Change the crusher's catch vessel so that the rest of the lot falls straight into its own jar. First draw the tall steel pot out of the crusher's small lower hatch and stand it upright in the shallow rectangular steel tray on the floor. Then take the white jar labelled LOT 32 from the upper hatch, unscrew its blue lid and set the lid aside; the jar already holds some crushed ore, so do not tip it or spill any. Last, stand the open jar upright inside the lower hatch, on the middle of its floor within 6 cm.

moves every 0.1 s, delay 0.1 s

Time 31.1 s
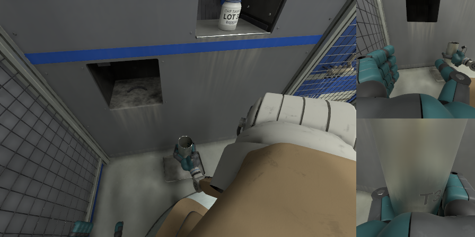C548 R509699370462501592592500538023t500472678i543521682m514521682r486521682l457521682e559626281 L429666258501501600600499499108t500569680i543435683m514435683r486435683l457435683e488623156

R500518499e504517498 L500519499e499517499
R500518500e504517499 L500518500e499517499
R500518500e504517499 L500518500e500517499
R501517500e505517498 L500518500e500517499
R500516500e506517497 L500518499e500517498
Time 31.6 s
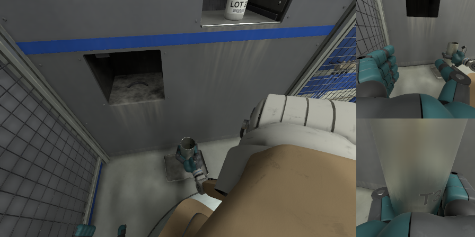C548 R513699368462501592592500538023t500472678i543521682m514521682r486521682l457521682e562625279 L433666256501500600600499499108t500569680i543435683m514435683r486435683l457435683e490622153

R500517500e505517498 L500518499e499517498
R500518500e504517499 L500519499e499517499
R500517500e504517498 L500517500e499516499
R499516501e505517498 L500517500e500516499
R500516500e505517498 L499517500e499517499
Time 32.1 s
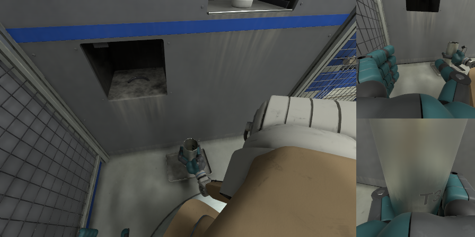C548 R516698365462501592592500538023t500472678i543521682m514521682r486521682l457521682e566624277 L437665253501501600600499499108t500569680i543435683m514435683r486435683l457435683e493620150

R500516500e505516498 L499516500e499516499
R500514500499500499500e506516498 L499514500e500516499
R499510501e509515496 L500511500e501515497
R498505501499500500500e509509496 L500507500501500501500e501510498
Re505504498 L499502500e500504499
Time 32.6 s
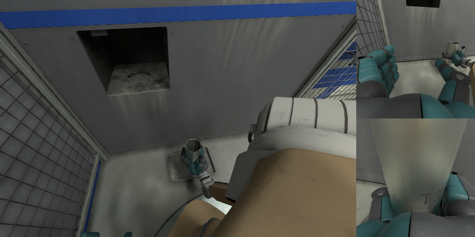C548 R520696362462500592592500538023t500472678i543521682m514521682r486521682l457521682e571623274 L440662250501500600600499499108t500569680i543435683m514435683r486435683l457435683e497618146

R500499501 Le500501500
R501501500
hold
hold
R500502500
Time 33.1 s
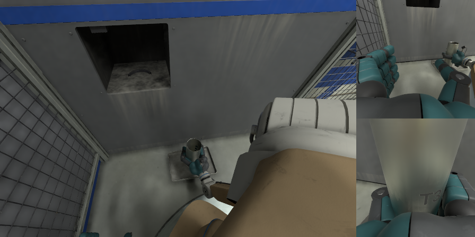C548 R520694362462500592592500538023t500472678i543521682m514521682r486521682l457521682e572622273 L440660250501500600600500499108t500569680i543435683m514435683r486435683l457435683e497618146

R500504500
R501505500
R501506500
R500506500
R499506500
